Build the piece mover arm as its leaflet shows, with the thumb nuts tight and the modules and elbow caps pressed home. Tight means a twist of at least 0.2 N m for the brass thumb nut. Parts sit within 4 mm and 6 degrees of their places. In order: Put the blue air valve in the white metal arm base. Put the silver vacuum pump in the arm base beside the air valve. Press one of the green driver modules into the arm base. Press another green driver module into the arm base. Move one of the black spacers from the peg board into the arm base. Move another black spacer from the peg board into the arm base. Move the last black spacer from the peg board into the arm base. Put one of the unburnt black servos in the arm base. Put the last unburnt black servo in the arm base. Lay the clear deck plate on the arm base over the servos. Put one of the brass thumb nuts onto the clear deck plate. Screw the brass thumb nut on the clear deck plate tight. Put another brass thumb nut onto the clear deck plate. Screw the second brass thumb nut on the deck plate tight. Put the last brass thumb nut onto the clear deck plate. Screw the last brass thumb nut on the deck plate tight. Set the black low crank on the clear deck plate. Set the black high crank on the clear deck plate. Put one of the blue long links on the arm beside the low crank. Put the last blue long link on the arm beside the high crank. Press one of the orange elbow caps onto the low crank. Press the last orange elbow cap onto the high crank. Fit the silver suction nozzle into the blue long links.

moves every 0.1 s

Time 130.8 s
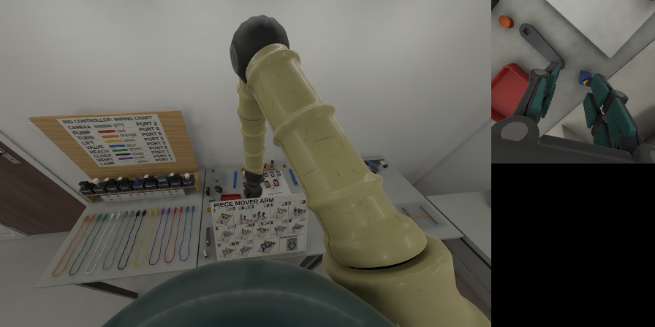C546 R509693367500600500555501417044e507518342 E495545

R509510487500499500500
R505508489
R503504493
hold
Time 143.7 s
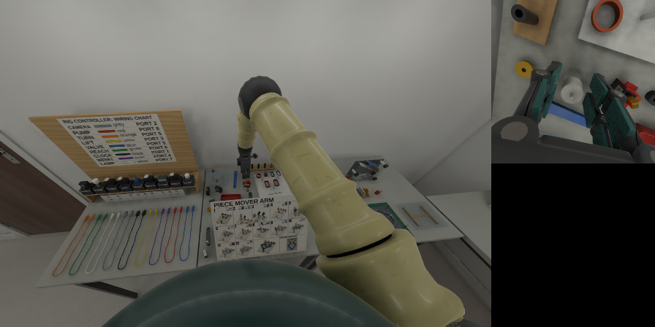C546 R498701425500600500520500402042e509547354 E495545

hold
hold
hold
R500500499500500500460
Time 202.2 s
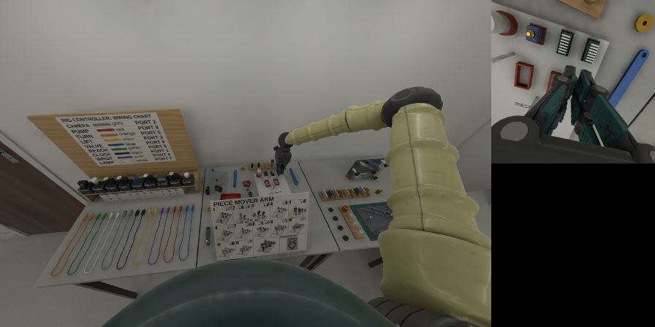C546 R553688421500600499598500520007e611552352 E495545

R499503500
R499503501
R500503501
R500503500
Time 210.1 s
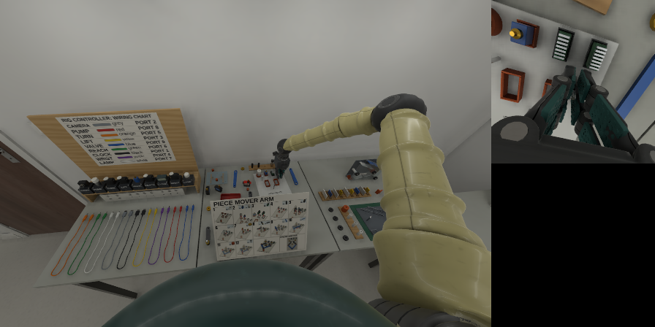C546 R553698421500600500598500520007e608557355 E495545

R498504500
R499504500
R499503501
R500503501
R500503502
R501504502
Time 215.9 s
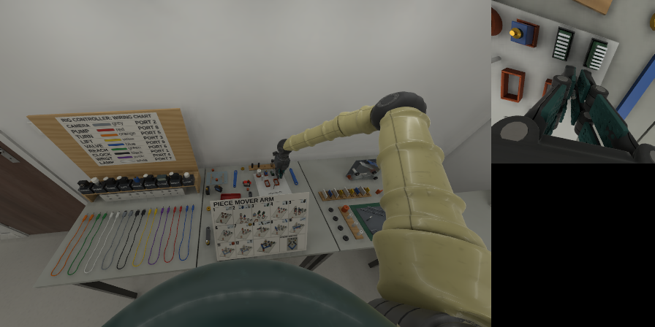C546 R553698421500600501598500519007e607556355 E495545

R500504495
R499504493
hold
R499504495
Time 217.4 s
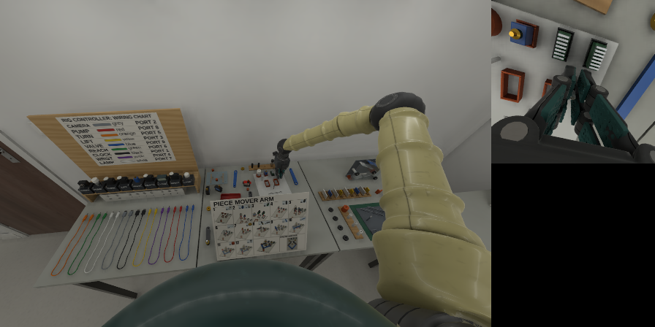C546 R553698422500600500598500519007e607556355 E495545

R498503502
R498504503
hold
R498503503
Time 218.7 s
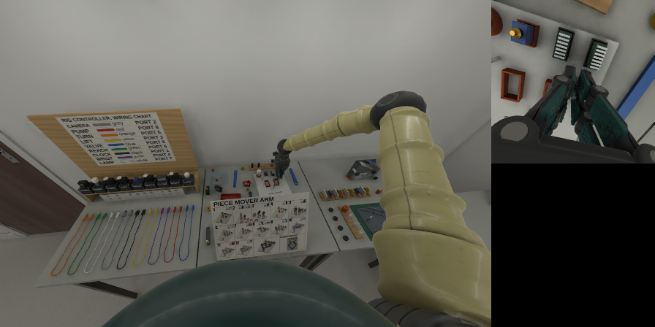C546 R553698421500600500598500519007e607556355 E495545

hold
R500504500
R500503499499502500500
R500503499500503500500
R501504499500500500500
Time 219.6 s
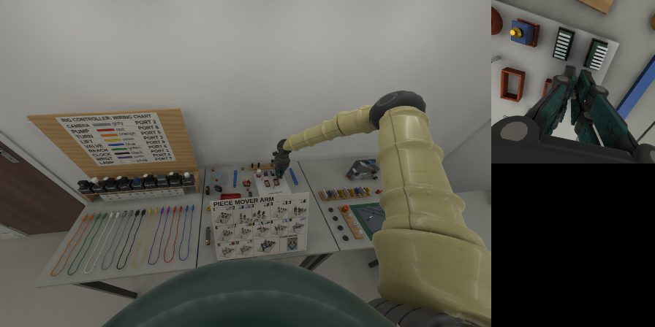C546 R553698421500600500598500520007e606555355 E495545

R500504499500504500500
R500503498499501500500
R501503499499497500500
R500504498500496500500
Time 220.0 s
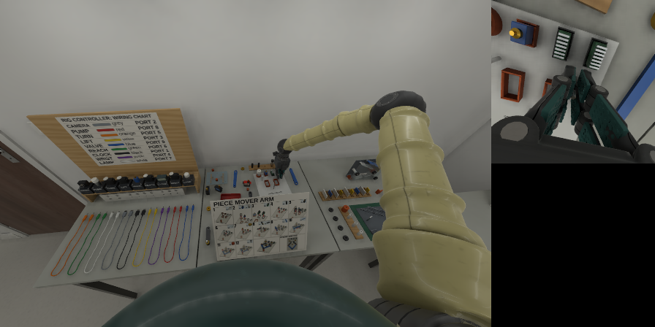C546 R553698421500600500598500520007e607555355 E495545

R499503498500499500500
R499503498499502500500
R499503498499503500500
hold
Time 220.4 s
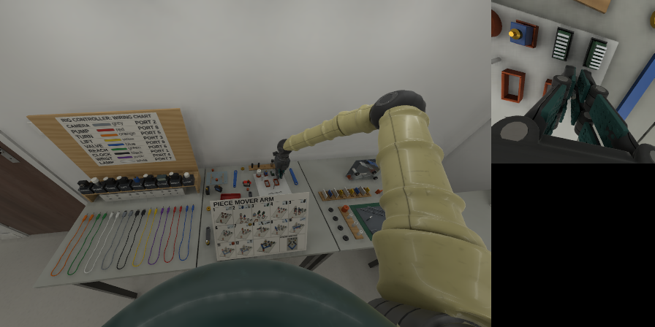C546 R553698421500600500598500518007e606555355 E495545

R499504499500499500500
R498503499499497500500
hold
R499503499500500500500
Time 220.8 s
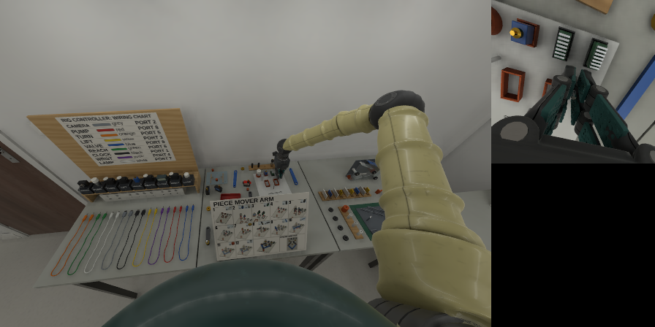C546 R552698421500600500598500520007e606555355 E495545

R499503499500503500500
hold
R500503500500499500500
R500503499500497500500
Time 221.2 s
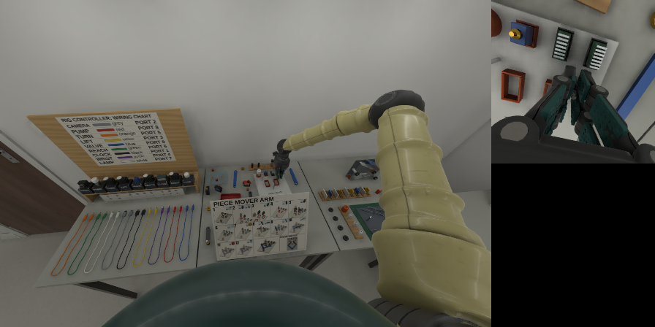C546 R553698421500600500598500519007e605555355 E495545

R501503499500497500500
R501503499499500500500
R500503499499503500500
R500503498500503500500
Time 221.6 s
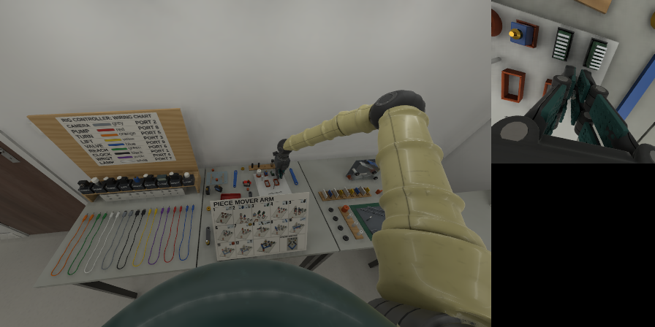C546 R553698421500600500598500518007e606555355 E495545

R501504497500500500500
R500503498499497500500
R499503497499497500500
R499504497
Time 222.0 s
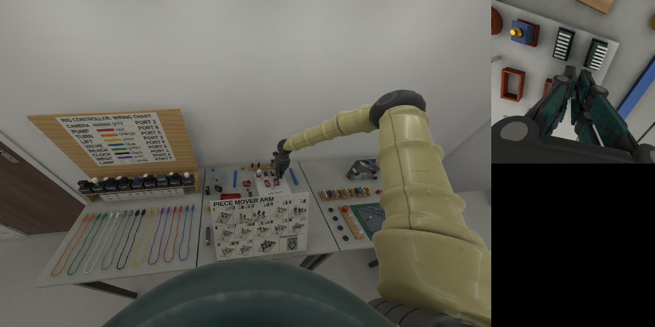C546 R553698421500600501598500520007e606555355 E495545

R499504497499502500500
R498503498499504500500
R498503498499502500500
R498503498500498500500
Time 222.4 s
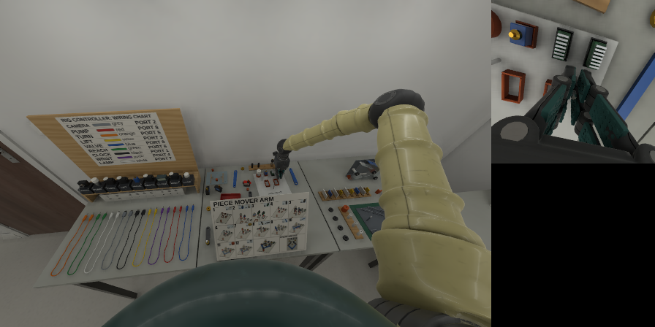C546 R552698421500600500598500518006e605555355 E495545

R498504498500496500500
R498503499
R499503500499501500500
R499503500499503500500
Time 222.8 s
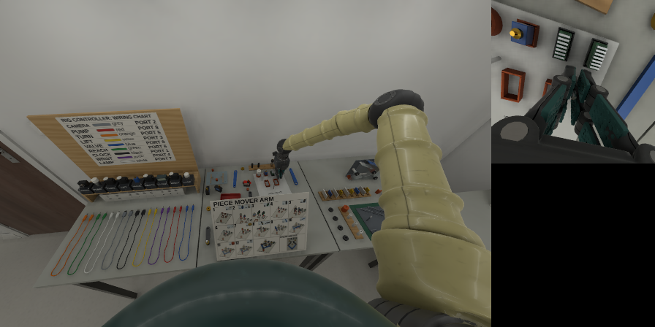C546 R552698421500600500598500519006e605555356 E495545

hold
R500503500500499500500
R501503500500497500500
R501503499
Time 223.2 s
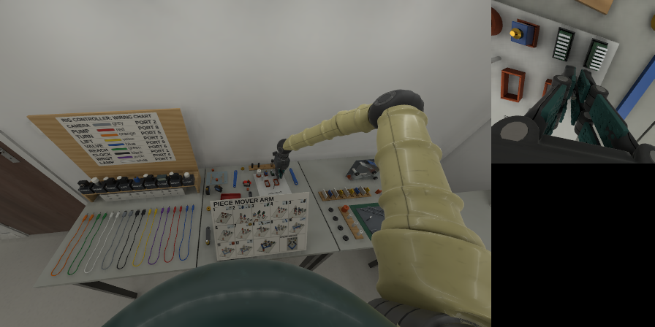C546 R553698421500600500598500520006e605555356 E495545

R502503499500501500500
R502503499500503500500
R502504498500503500500
R502504497500500500500
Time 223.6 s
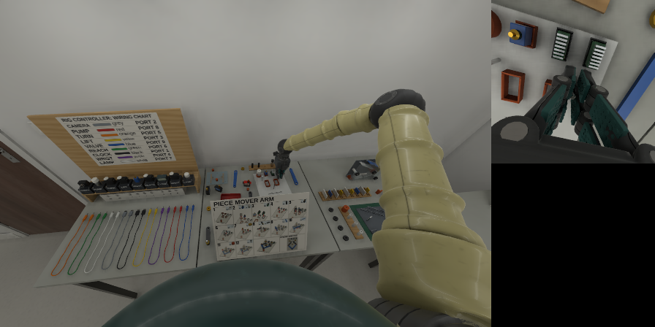C546 R553698421499600501598500517006e605554355 E495545

R501503497499497499500
R501503497499497499500
R501504496
R501504495499503500500
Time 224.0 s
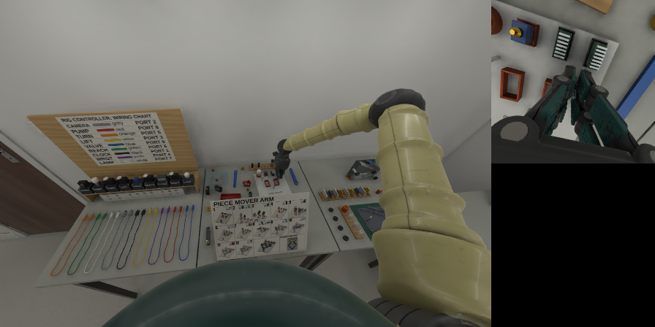C546 R553698421500600501598500520006e605554355 E495545

R500504495499504500500
hold
R499502497499500500500
R499501498
R499500500
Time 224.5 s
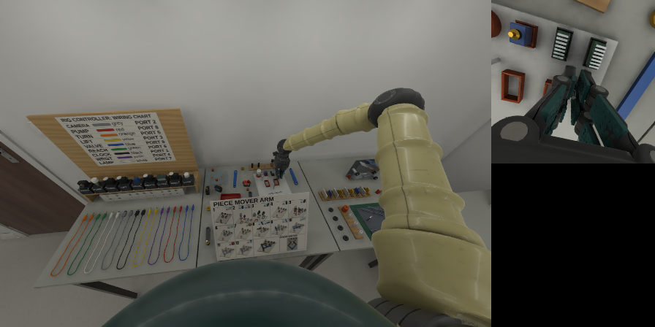C546 R553698421500600500599500517006e604554355 E495545

R500501501
R500502501
hold
hold
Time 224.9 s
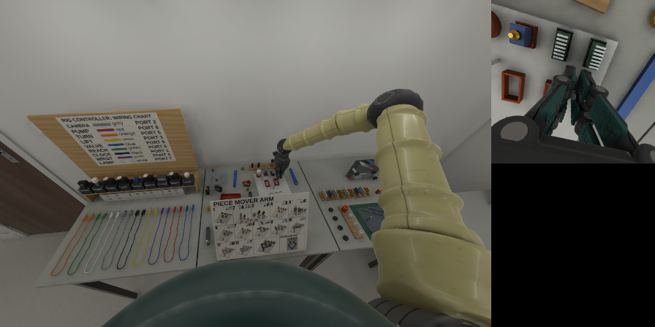C546 R553698421500600500599500517006e604554356 E495545

R500501501500499500517
R500500501500498500500
hold
R499499500
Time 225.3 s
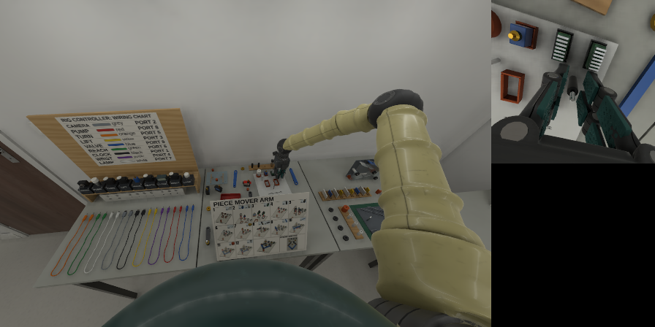C546 R553698421500600500598500519023e604555355 E495545

R499491499
R499483499
R498473501
R495468504e504482494
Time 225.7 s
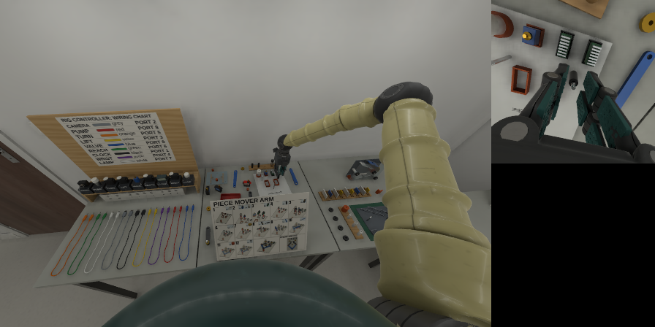C546 R552690422500600500598500519024e605549354 E495545

R485473511501500500500
R476485517501499500500
R470494522502499500500
R469498523503499500504e477508511
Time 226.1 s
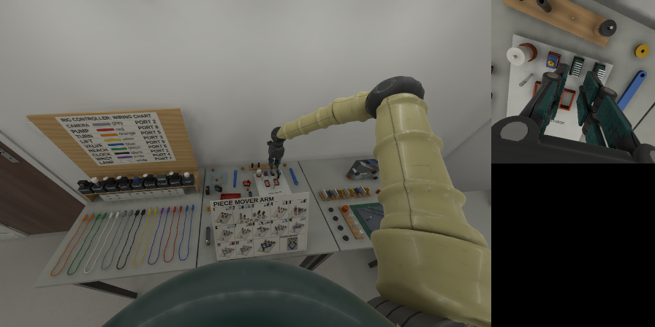C546 R543683428500600502598500520024e599547356 E495545

R470499522503499500500
R471499523503499500500
R471500523503499500500
R471501522
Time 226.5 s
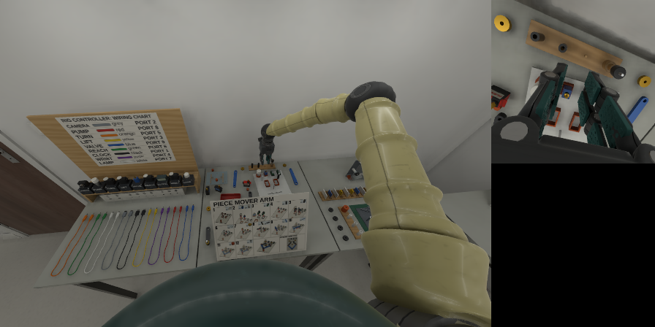C546 R528684439500600506598499521028e588551360 E495545

R474509520502500501500
R480518518e480525508
R489525511501500500503
R496525505500500500503
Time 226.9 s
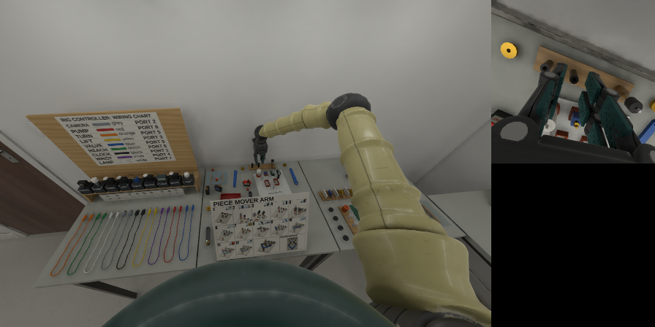C546 R521690446499600507598499521028e578561364 E495545

R499519501501500500497
R499514499
R500508500
R501505500
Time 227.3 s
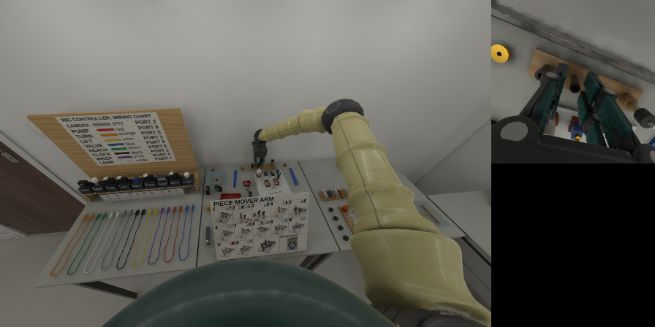C546 R521697446499600507598499521025e576565365 E495545

R501504499
R500503499
R500502499
R500502500
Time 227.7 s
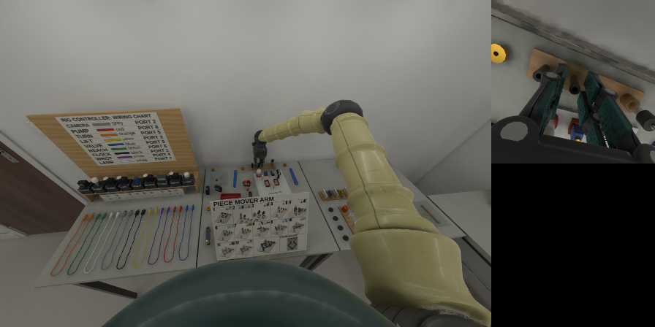C546 R521698446499600507598499521025e576566365 E495545

hold
hold
hold
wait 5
R500500501500501500500
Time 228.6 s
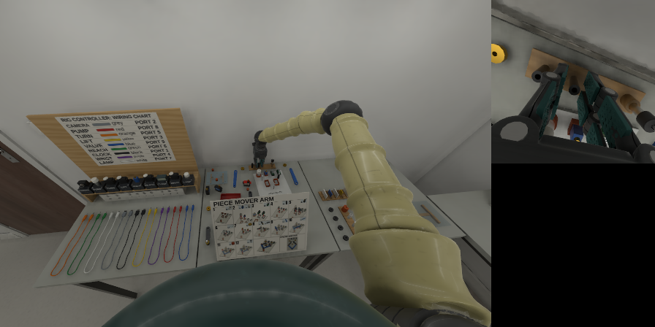C546 R521699446499600507598499521025e576566365 E495545

R501500502500502500500e503504500
hold
hold
R499500499
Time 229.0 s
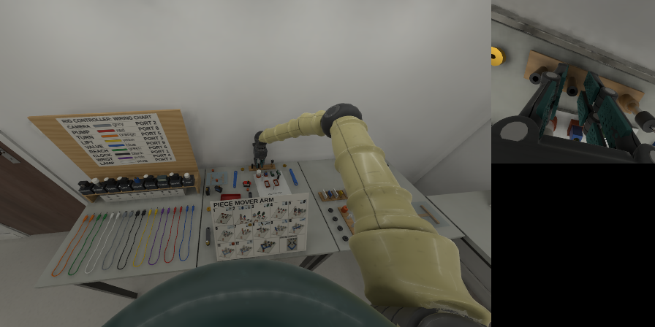C546 R521700447499600507598499520025e576569365 E495545

R499499500500500500475
hold
hold
R500500499
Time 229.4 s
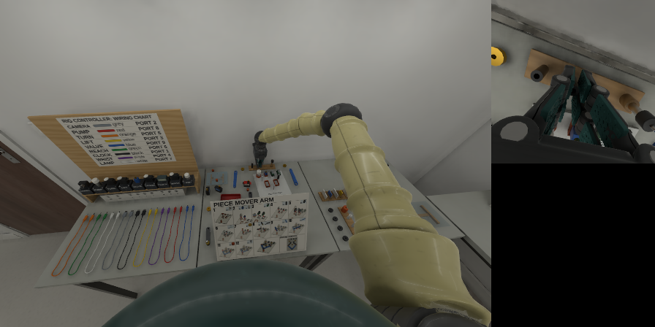C546 R521700447499600507598499520008e577569365 E495545

hold
hold
hold
R500489500
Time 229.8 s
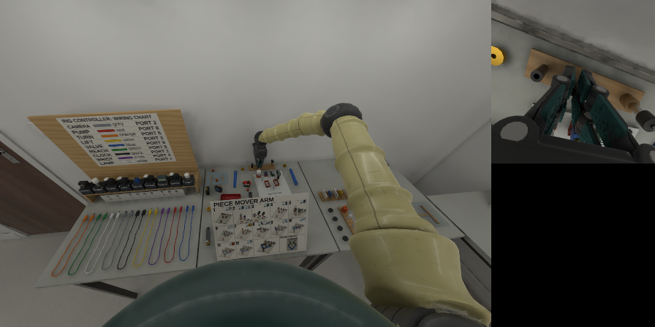C546 R521700446499600507598499520008e577569365 E495545

R501478499
R501465498
R502459493e513470494
R508465481498500500500
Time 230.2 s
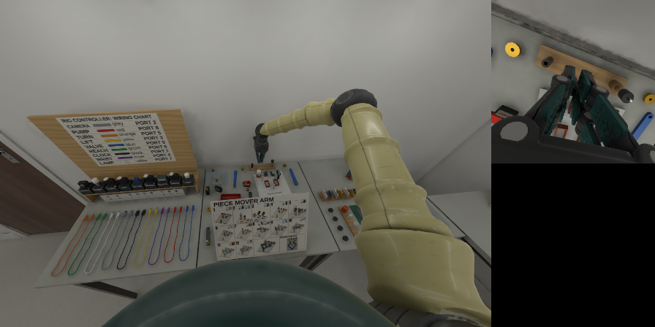C546 R523684444499600508598499520008e581557363 E495545

R515480467497500500500
R518491460497500500500
R520497457497500499500e526480488
R520499455496500499500
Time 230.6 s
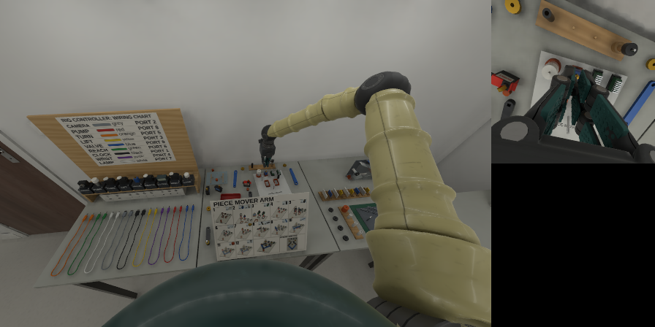C546 R531680427500600504598499520008e591544358 E495545

R519500455496500500500
R519500455496500500500e522484488
R518500456
R516500462e517486489
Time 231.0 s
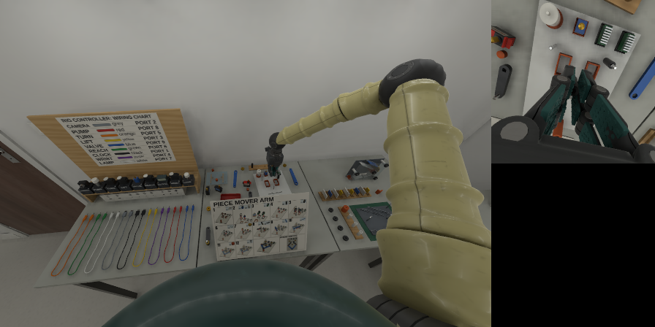C546 R538680410500600501598500520008e601537352 E495545

R513502468
R509504477
R505506486
R502505494
